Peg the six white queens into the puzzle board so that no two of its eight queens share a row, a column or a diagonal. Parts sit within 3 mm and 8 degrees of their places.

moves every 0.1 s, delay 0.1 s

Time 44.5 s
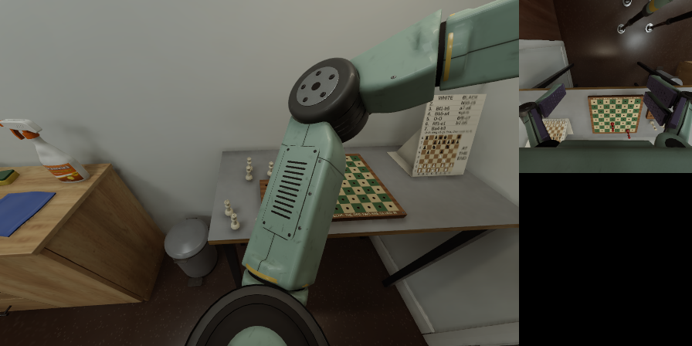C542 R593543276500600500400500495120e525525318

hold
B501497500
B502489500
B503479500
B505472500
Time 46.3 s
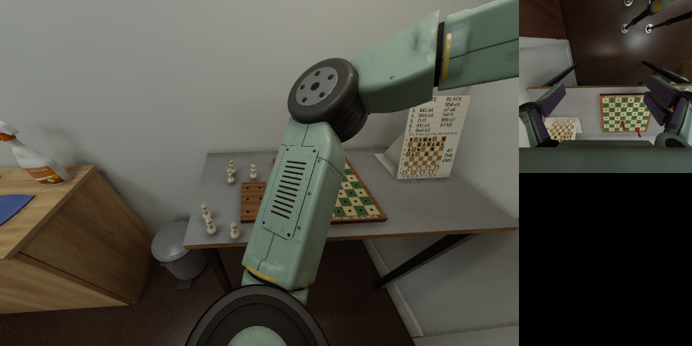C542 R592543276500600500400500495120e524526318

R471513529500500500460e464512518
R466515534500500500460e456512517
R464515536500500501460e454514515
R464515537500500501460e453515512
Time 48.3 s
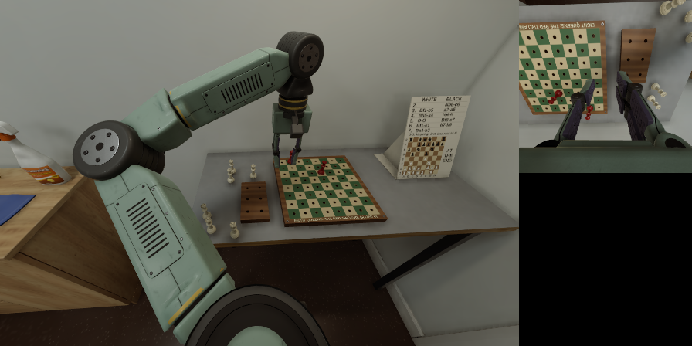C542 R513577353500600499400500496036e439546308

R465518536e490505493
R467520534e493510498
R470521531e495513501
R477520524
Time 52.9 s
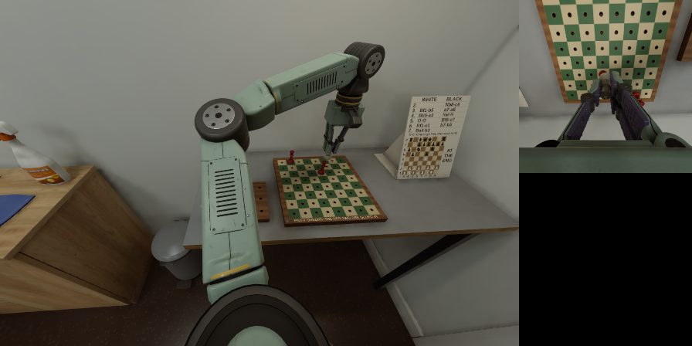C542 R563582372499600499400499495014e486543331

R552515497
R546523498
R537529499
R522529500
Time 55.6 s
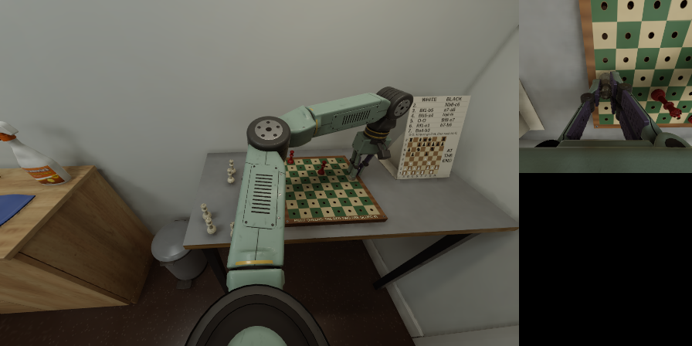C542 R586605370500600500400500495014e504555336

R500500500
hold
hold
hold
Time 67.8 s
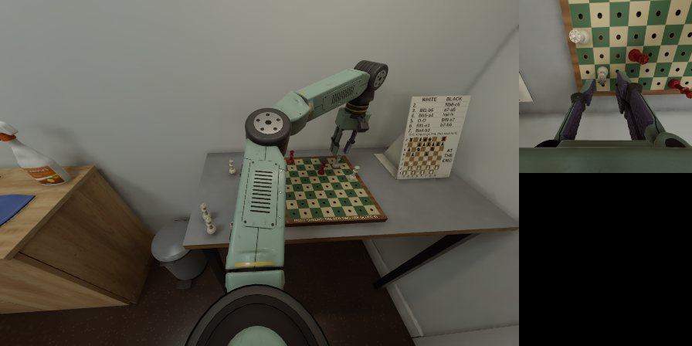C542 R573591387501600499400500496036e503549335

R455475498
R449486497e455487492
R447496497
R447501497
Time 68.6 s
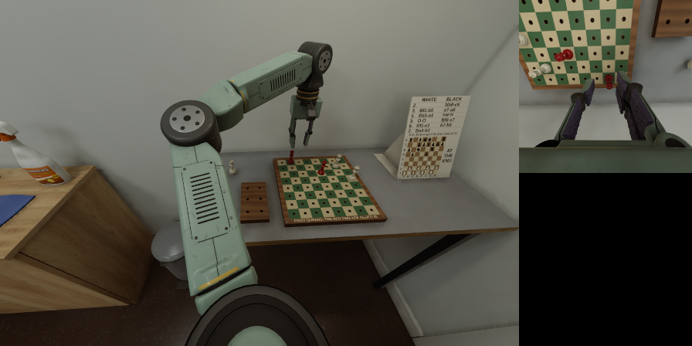C542 R530583384501600501400501496036e467542325

R446503497
R446503497
R446504497
R446504497500499501500
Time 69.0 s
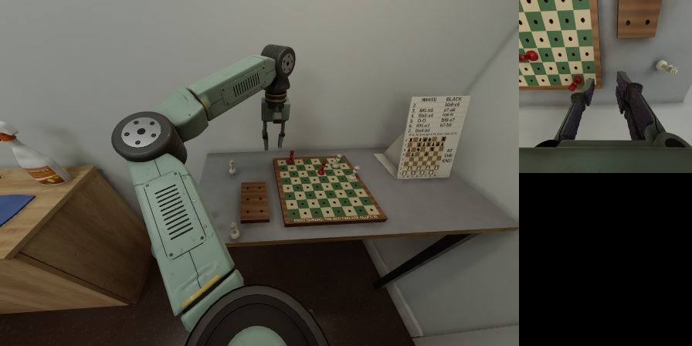C542 R507584383501600501400501496036e451544317

R447504497
R447505497
R451508497
R456510497
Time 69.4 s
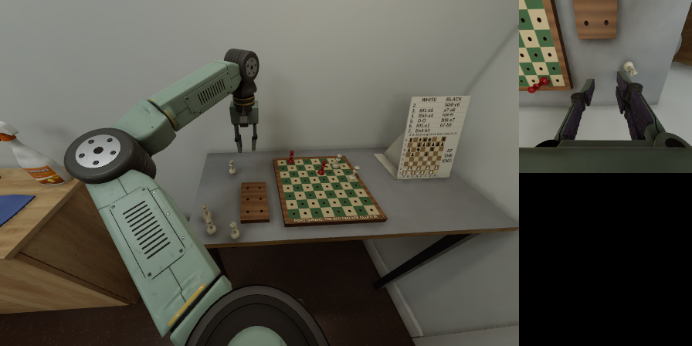C542 R484586381500600501400500495036e438547307

R467512498
R478514498
R489512499
R496509500
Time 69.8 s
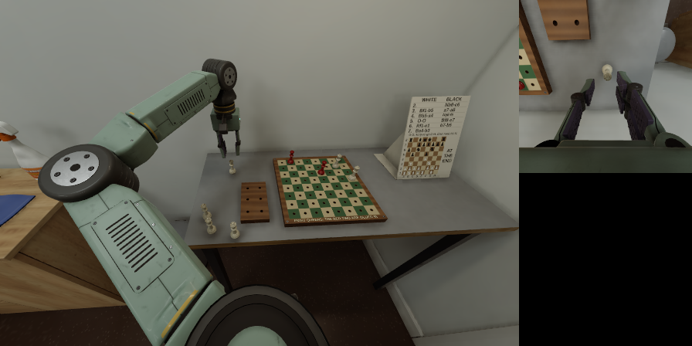C542 R471592380500600501400500495036e431551301

R499505500
R500503500
hold
hold
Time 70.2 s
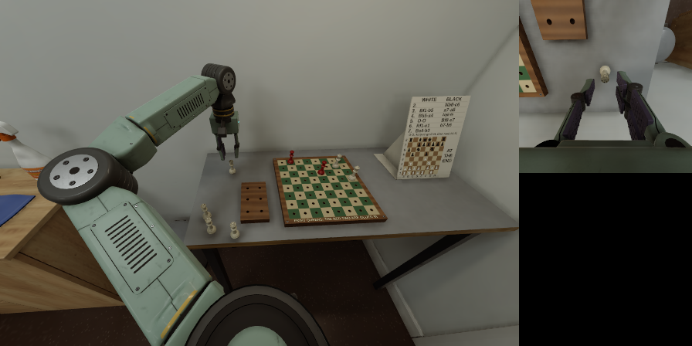C542 R471594380500600501400500495036e430552301

hold
R501507500e500500500
R501515501e499503500
R500522501499500500500
R500524500
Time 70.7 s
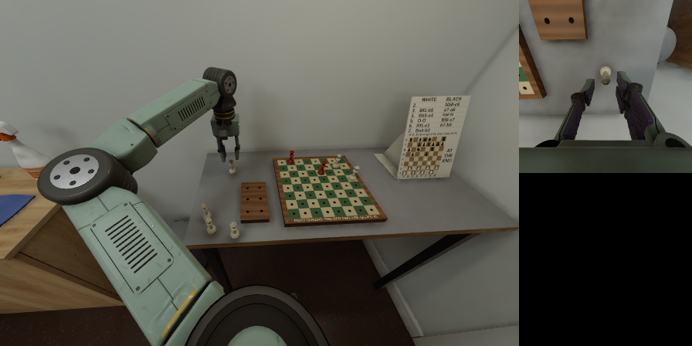C542 R471598380500600500400500495036e430553301

R500522500
R500517500500500500489
R500510500
R500505500
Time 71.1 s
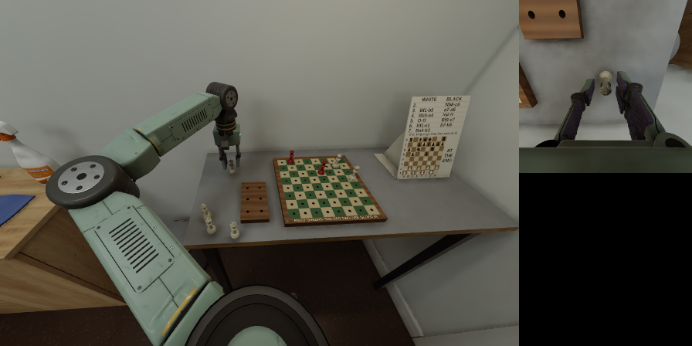C542 R471606380500600500400500495036e429557301

hold
hold
R500500500500500500475
hold
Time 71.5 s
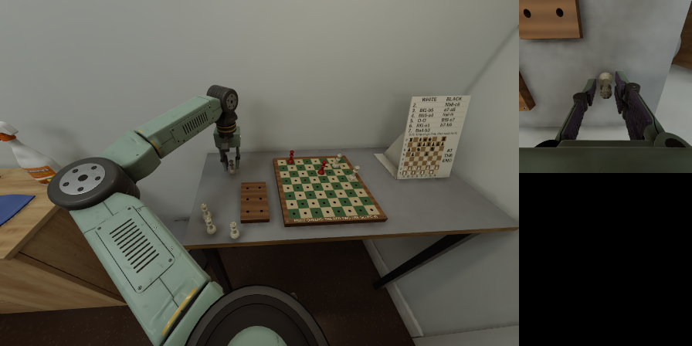C542 R471607380500600500400500495024e429557301

hold
hold
hold
hold
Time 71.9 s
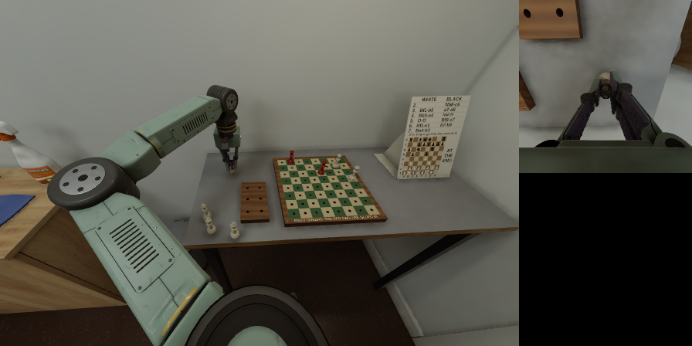C542 R471607380500600500400500495014e429557301

R500492500
R502483499
R508472497
R517465494
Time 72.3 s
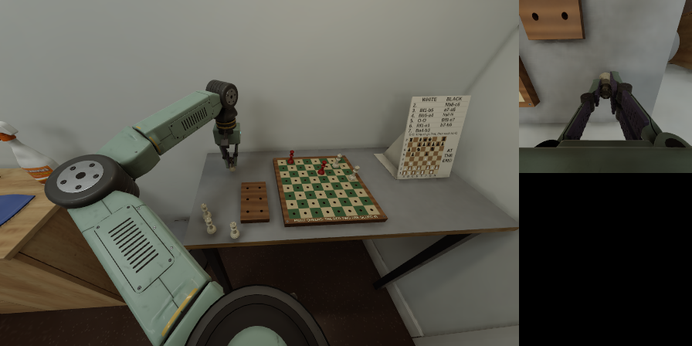C542 R472602380500600500400500495014e429556301

R528467489
R538472485
R545481482
R548488481
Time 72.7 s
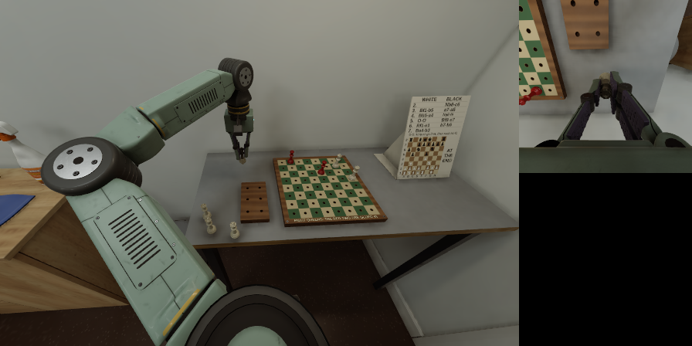C542 R485589375499600500400499495014e433548302

R548494481
R548498480
R548501481
R548502481e518492512
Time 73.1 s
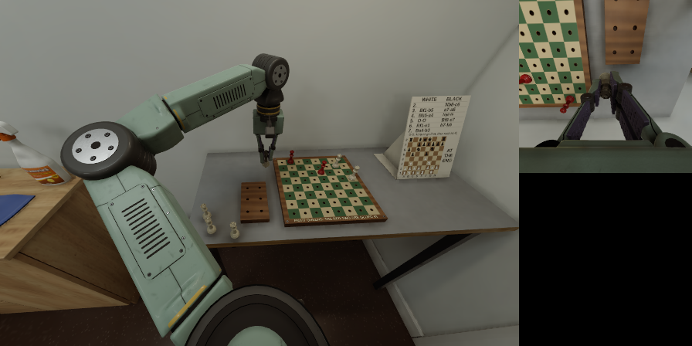C542 R509587366499600500400499495014e442543309

R549503481500500499500e521491513
R549503480
R549503481e525503520
R549503481e527510524
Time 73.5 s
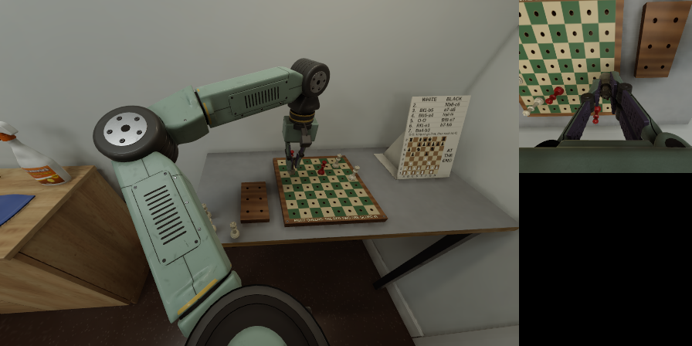C542 R531588357500600500400500495014e452541316

R549504481
R549505480
R549507480
R546508482
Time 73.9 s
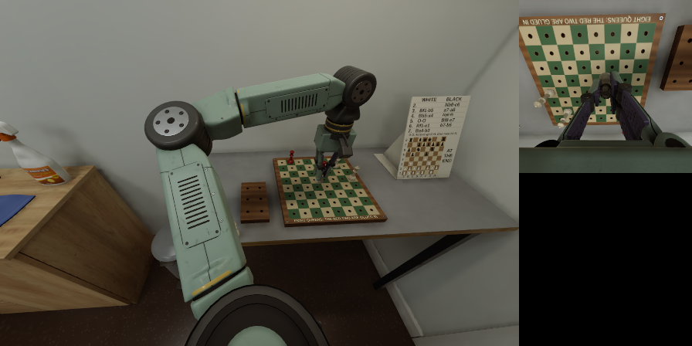C542 R549590350499600500400499495014e462542323

R545511483e535513518
R538513485e531518517
R528516489
R517515493
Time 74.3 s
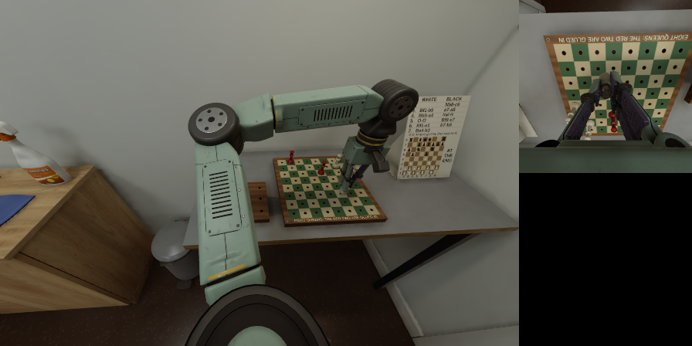C542 R569596343500600500400500495014e480546331

R507512496
R501509500
R500506501
R500503500
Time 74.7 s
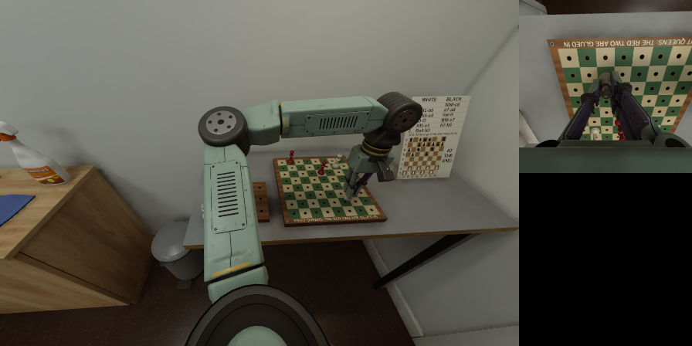C542 R571600342500600500400500495014e481548332

hold
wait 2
R500501500
R500503500
R500504500
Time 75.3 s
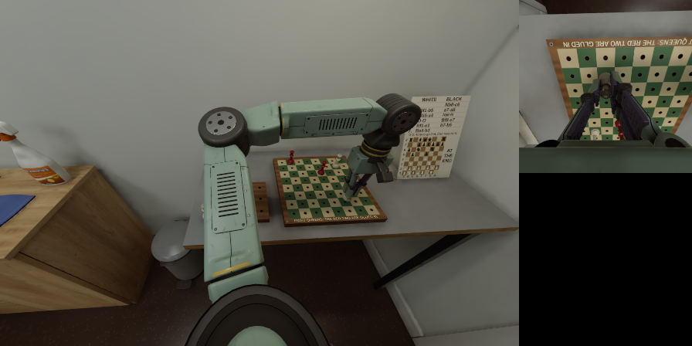C542 R571601342500600500400500495014e481548332

R500504500
R500505500
R499505500
R499505500
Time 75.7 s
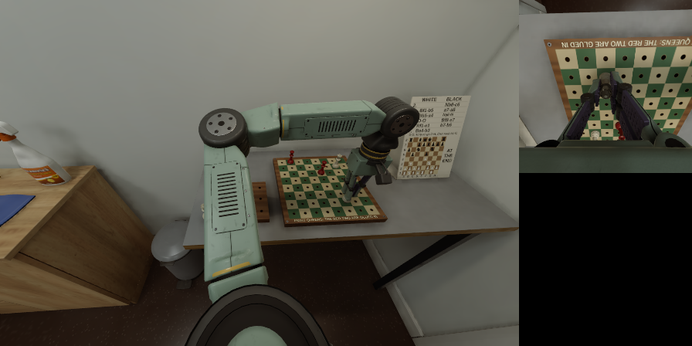C542 R571603342500600500400500495014e481549332

R500505500
R500505500
R500504500
R500503500
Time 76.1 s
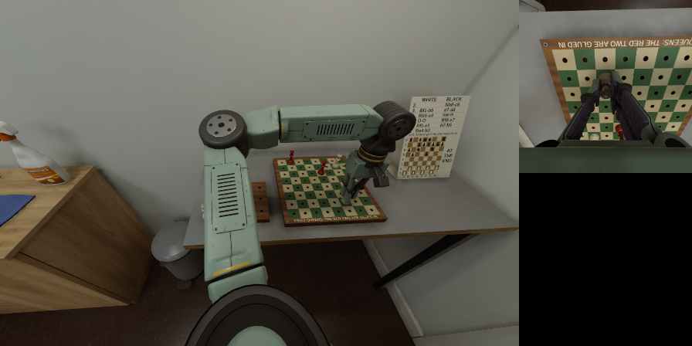C542 R570605342500600500400500495014e481550333

hold
hold
R500500500500501500522
hold
hold
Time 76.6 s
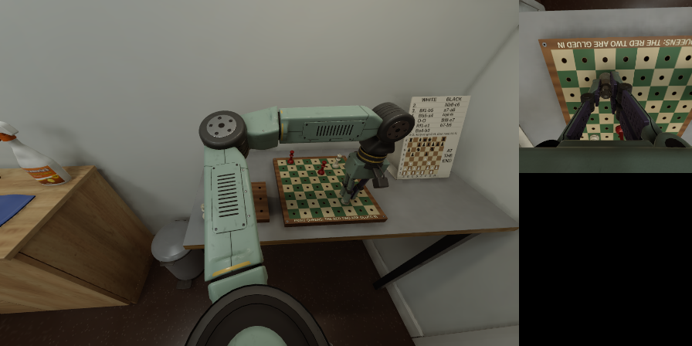C542 R570605342500600500400500496015e480550333

hold
hold
hold
hold
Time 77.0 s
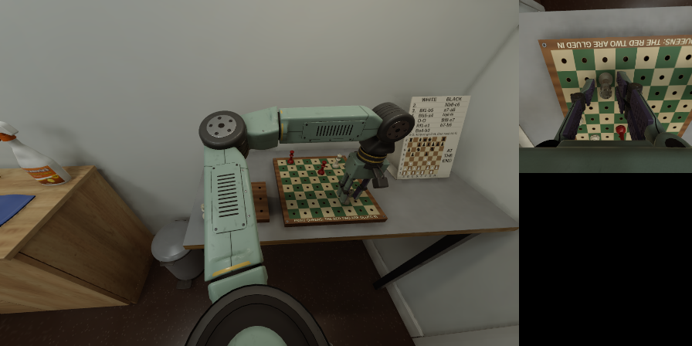C542 R570605342500600500400500496036e480550333

hold
R500491500
R500482500
R497470499
R491461497
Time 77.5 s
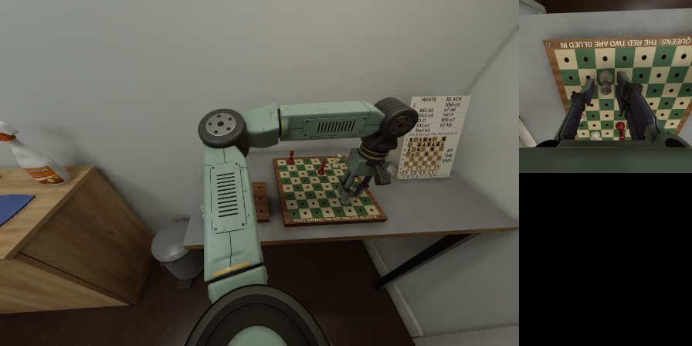C542 R570600342500600500400500496036e480547332

R479458493
R468464489
R458476487
R452488485
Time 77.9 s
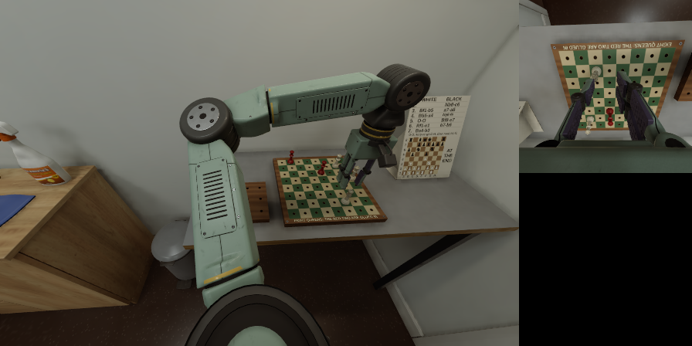C542 R560583339501600500400501496036e469541326

R450497484
R449502484
R448504484
R448504483
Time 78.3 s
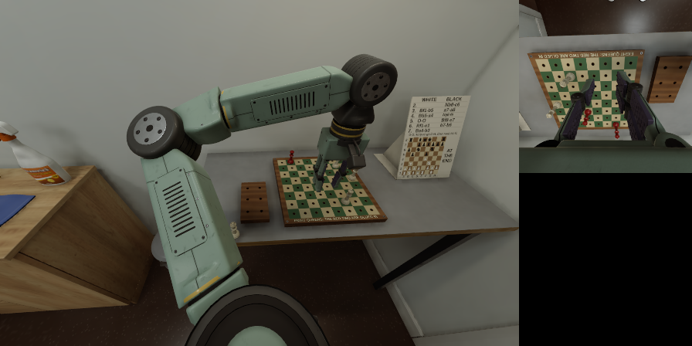C542 R541582332501600501400501496036e454544319

R447504483500499501500e454512466
R448504483e454501454
R448504483e458501450
R447504483e460502444
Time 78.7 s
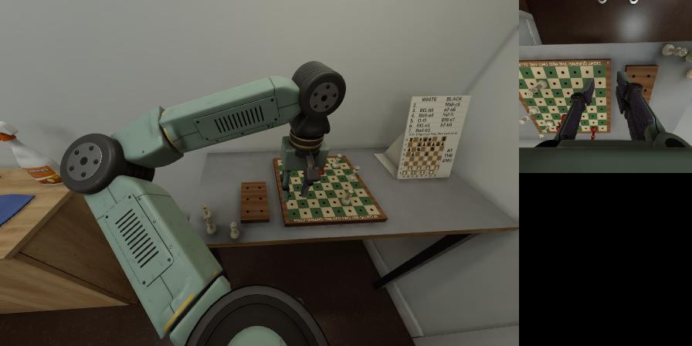C542 R519583325501600501400501495036e434548303

R448505483e465499438
R450506484e471500436
R453508485e478500437
R457511486e483507445
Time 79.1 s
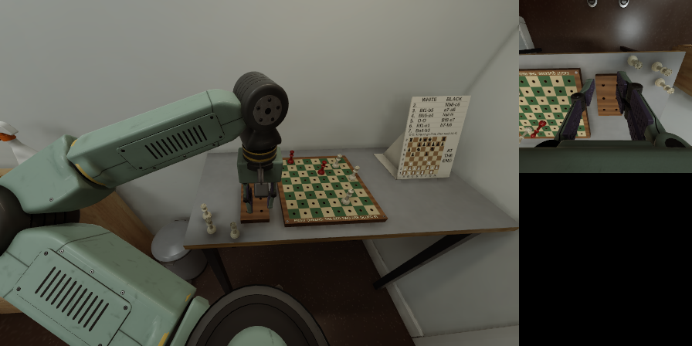C542 R497585317501600501400501495036e419548277

R468513489e490506458
R480514494e495500468
R489512497e499498482
R495509498
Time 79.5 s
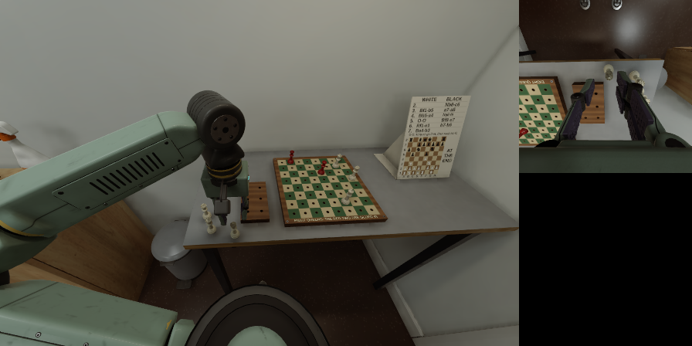C542 R482591312500600501400500495036e414551255

R499505500
R500503501
hold
hold
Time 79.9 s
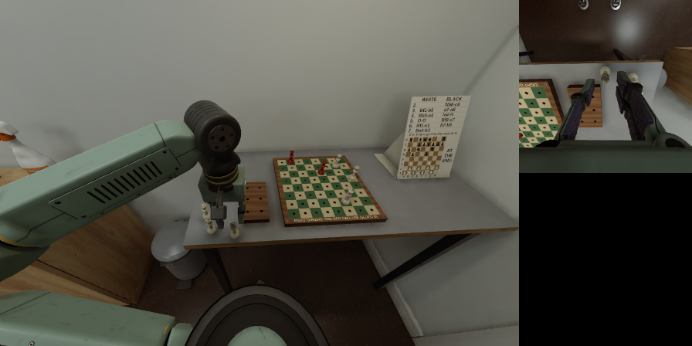C542 R481593312500600501400500495036e414551255

hold
R500507501
R501515502
R501522502499500500500
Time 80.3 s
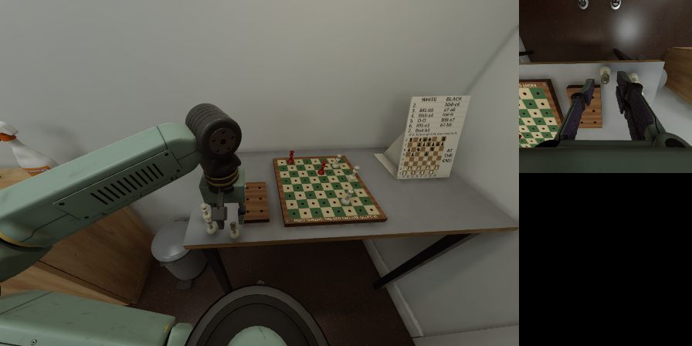C542 R481595312500600501400500495036e413552255

R500525502
R500522501
R500517500500500500489
R500510500
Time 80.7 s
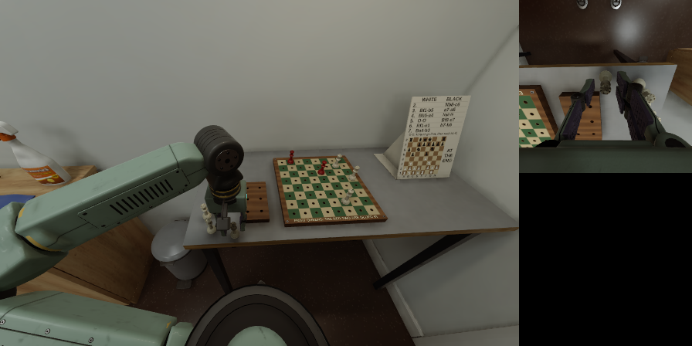C542 R481605313500600499400500495036e412556256

R500505500
hold
hold
R500500500500500500484
